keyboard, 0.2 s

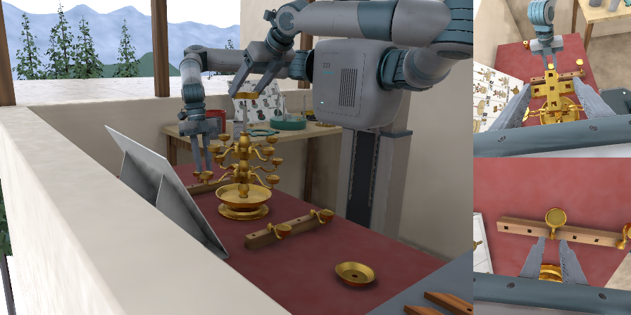R -106 378 1236, 16 96 -21, 81 0 59, 28. L 27 97 1067, -41 70 58, 81 0 58, 80. Base. Camera 463, 0 26 96, 100 -1 0

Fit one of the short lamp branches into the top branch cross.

L> d1 f4 s1 k1 l1 x10
